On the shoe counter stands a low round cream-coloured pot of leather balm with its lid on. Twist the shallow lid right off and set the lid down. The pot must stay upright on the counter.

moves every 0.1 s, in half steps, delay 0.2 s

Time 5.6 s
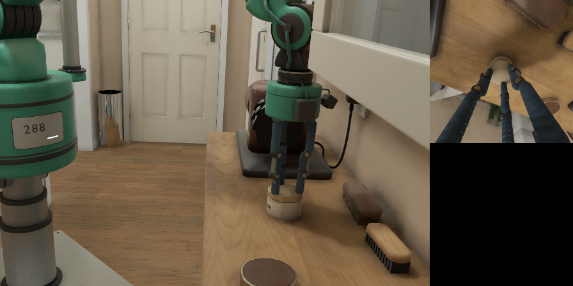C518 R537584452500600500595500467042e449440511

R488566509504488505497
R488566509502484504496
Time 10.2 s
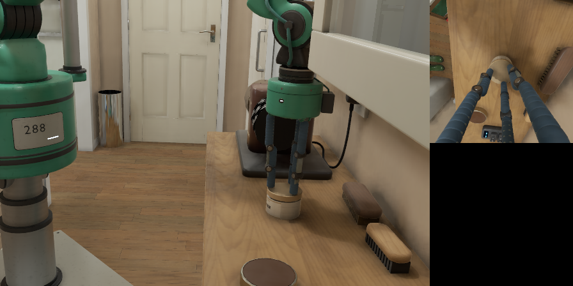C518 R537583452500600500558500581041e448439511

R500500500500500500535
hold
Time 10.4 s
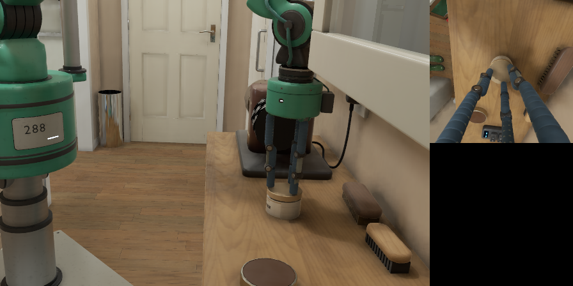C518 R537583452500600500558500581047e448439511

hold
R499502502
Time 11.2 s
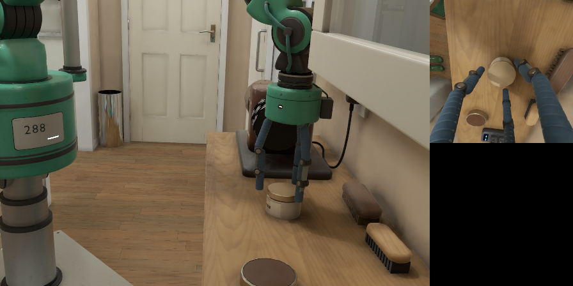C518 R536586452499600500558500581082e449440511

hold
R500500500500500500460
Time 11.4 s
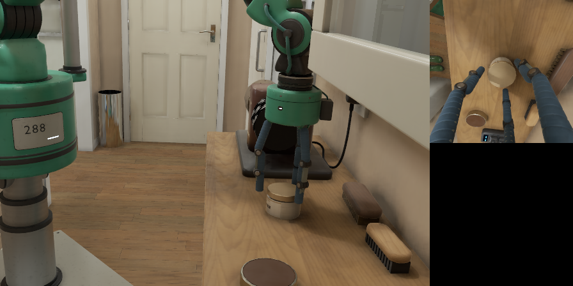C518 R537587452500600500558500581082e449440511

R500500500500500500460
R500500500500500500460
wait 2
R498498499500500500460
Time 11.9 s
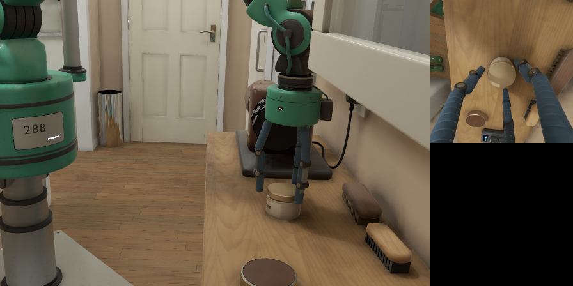C518 R537587452500600500558500581082e449440511

R498500499500500500490
R500500500500500500490
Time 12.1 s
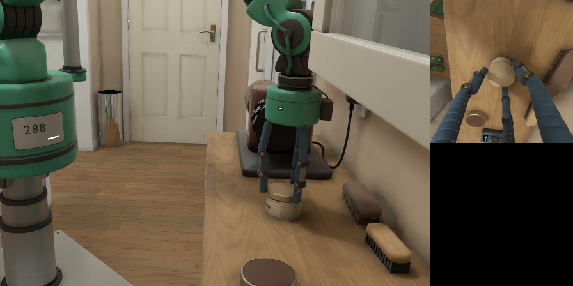C518 R537587452500600500558500581067e449440511

R499504502500498500490
R498514503502492501500
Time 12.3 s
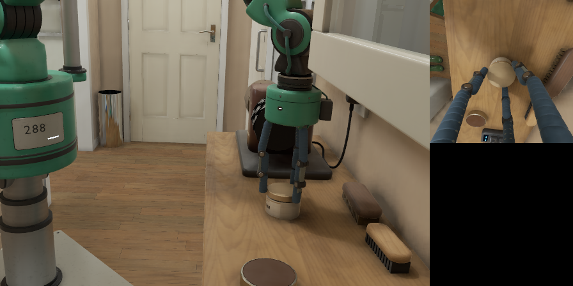C518 R536587452500600500558500581067e449440511

R496518502502476501500
R496518502502454501500
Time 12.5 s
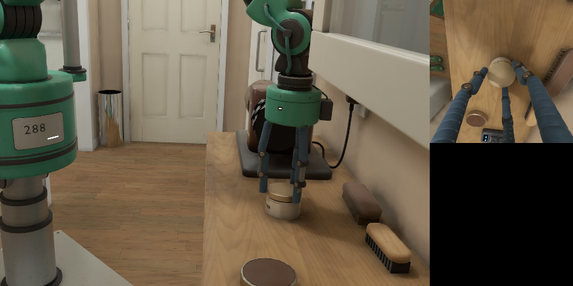C518 R536587452500600500557500582067e449441511

R496518502502430501500
R496518502501410503500
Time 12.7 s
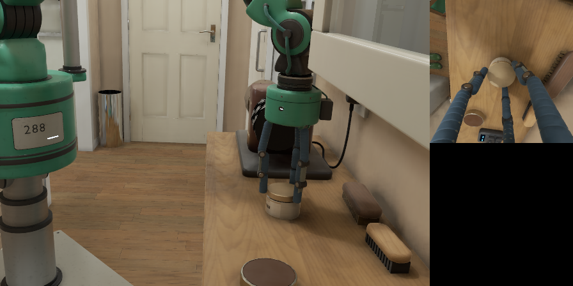C518 R536587452500600500548500588067e449441510

R496518502501398503500
R496520502501394503500
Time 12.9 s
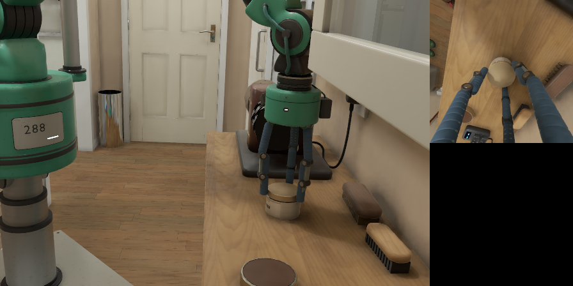C518 R536587452500600500523500597067e449441510

R496520502501394503500
R496520502501394503500
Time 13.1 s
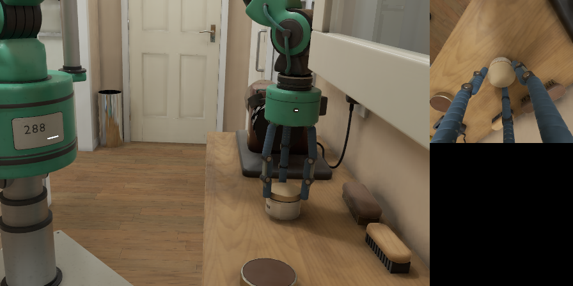C518 R537587452500600500486500599067e449441510

R496520502501394503500
R496520502499394502500
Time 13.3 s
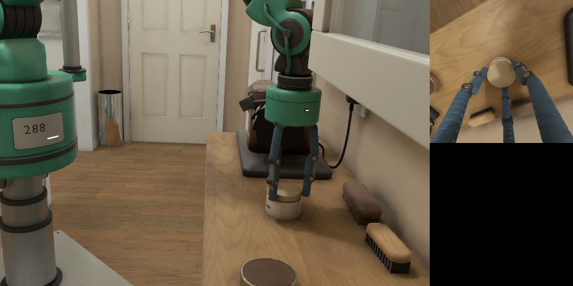C518 R537587452500600500458500591067e449441510

R496520502500394500500
R496520502502394501500
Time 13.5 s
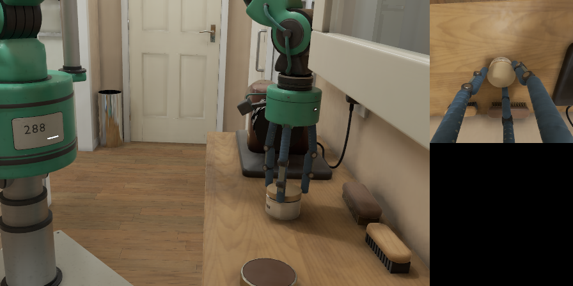C518 R537587452500600501428499569067e449441510

R496514502499408502500
R497504501498434499500
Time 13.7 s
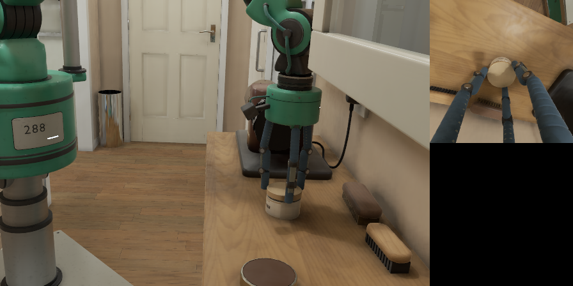C518 R537586452500600501407500537067e449441510

R497492501498458499500
R498480499500474500500
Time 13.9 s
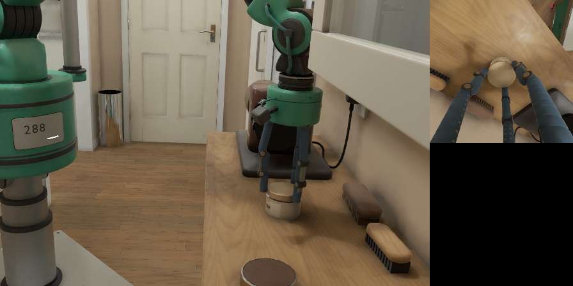C518 R537586452499600501400499498067e449441511

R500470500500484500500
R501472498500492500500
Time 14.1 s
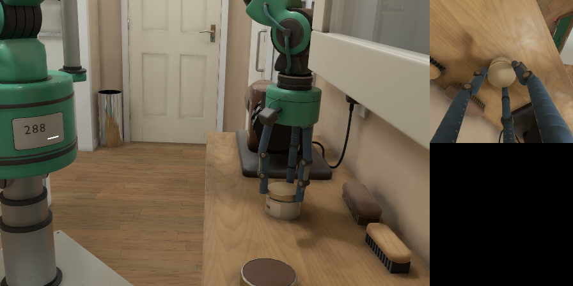C518 R536586452500600500401500485067e448439511

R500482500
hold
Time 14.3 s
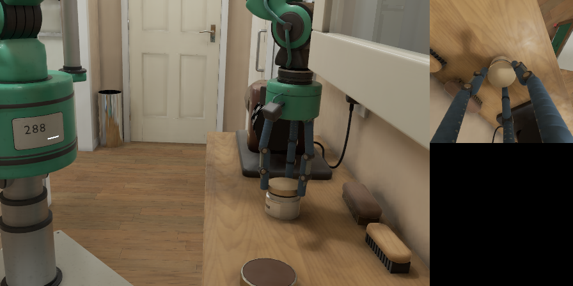C518 R536582452500600500402500481068e448438511

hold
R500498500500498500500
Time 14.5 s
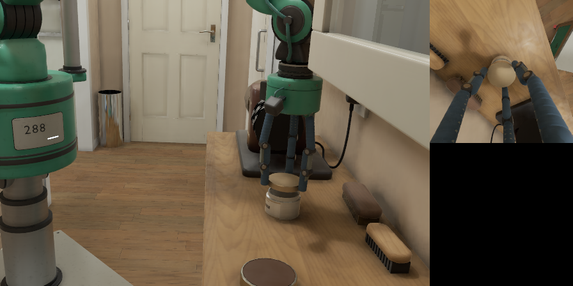C518 R536581452500600500402500480068e447438512

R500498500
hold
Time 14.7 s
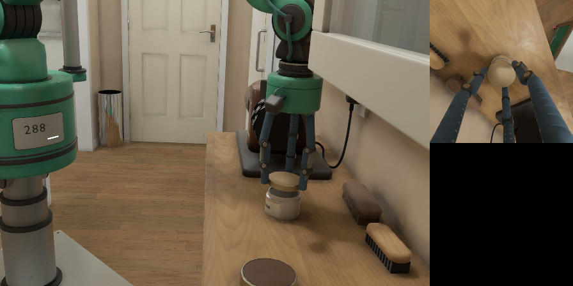C518 R536581452500600500402500480069e447437512

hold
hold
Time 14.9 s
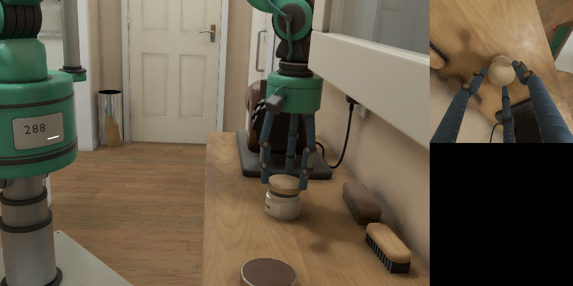C518 R536580452500600500402500479069e447437512

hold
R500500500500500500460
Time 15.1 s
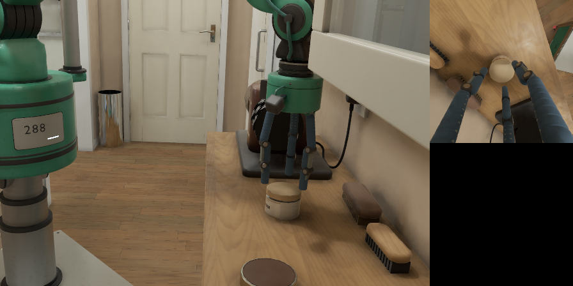C518 R536581452500600500402500479069e447437512

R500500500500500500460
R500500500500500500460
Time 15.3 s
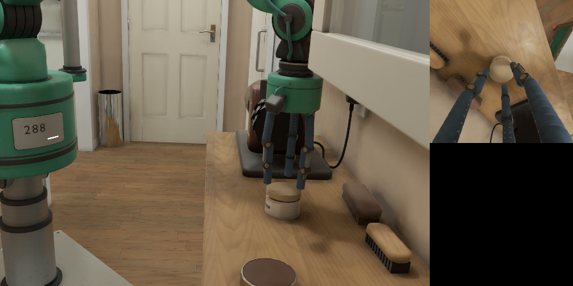C518 R536581452500600500402500479057e447437512

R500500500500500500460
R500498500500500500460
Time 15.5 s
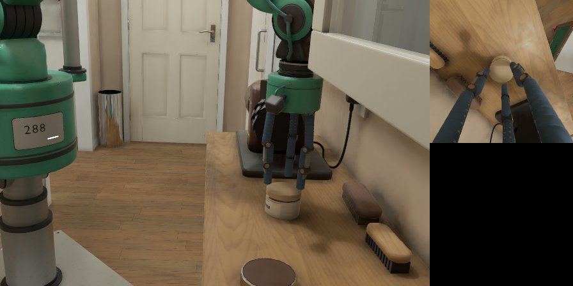C518 R537581452500600500402500479055e447438512

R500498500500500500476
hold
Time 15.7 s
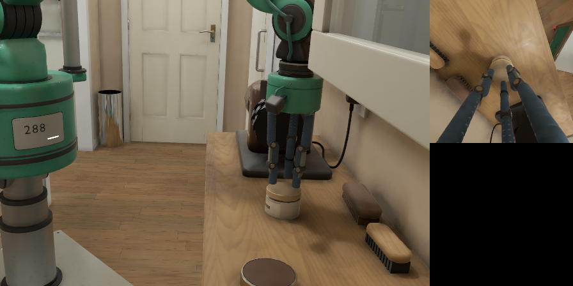C518 R537581452500600500402500479024e447438512

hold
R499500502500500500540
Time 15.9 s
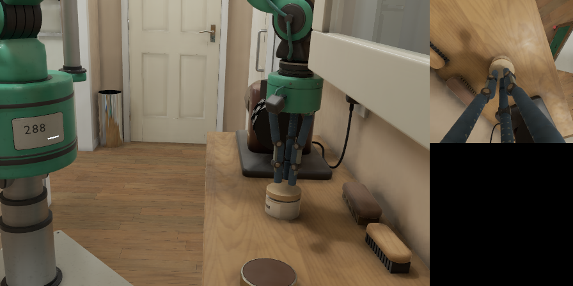C518 R537580452500600500402500479003e447437512

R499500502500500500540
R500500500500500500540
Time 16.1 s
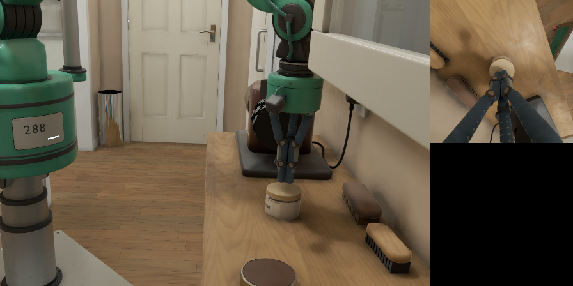C518 R537581452500600500402500479002e447437512

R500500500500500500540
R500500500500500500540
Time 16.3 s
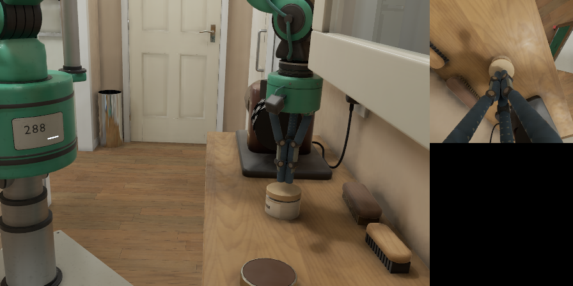C518 R536581452500600500402500479002e447437512

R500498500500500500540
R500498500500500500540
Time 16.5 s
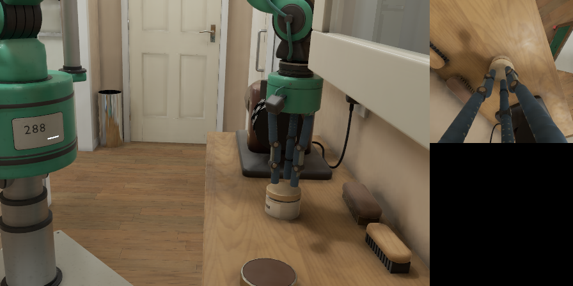C518 R536581452500600500402500479042e447438512

R500500500500500500540
hold
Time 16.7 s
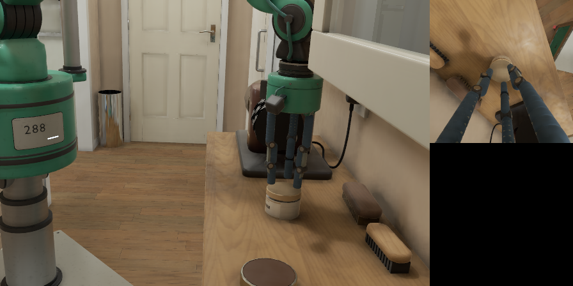C518 R537581452500600500402500479050e447437512

hold
R498498499500502500500
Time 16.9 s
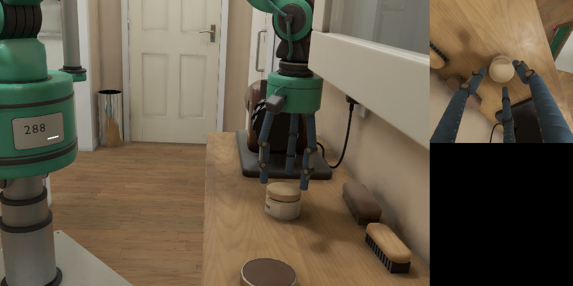C518 R537581452500600500402500479083e447438512

R497504501500508500500
R498514503500514500500
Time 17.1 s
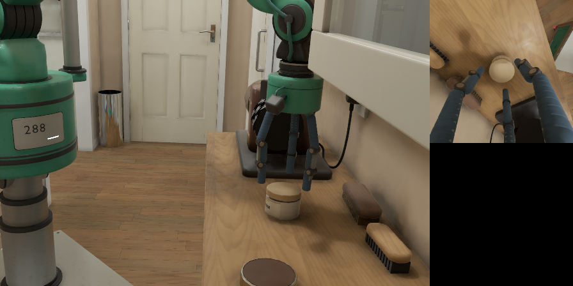C518 R537581452500600500402500479084e447438512

R498520503500518500500
R499520502500520500500
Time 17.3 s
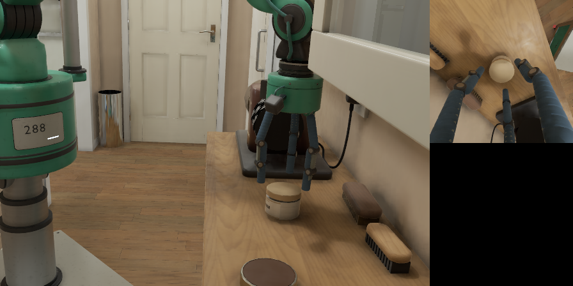C518 R536581452500600500401500483083e448438512

R497518501500520500500
R500516500500516500500
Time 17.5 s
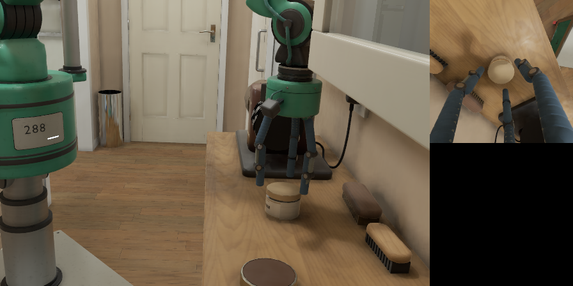C518 R536583453500600500401500488084e448439511

R500510500
R500502500500504500500
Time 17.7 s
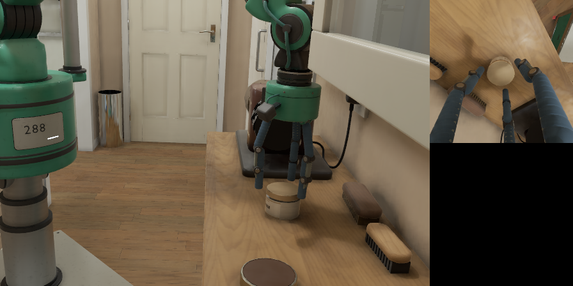C518 R536585453500600500400500495083e448439511

hold
hold
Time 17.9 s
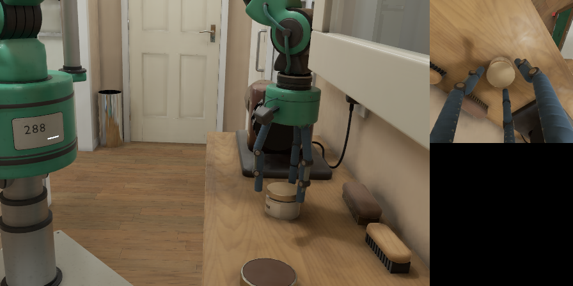C518 R536587453499600500400499499084e449440511

R500498500500498500460
R500498500500498500460
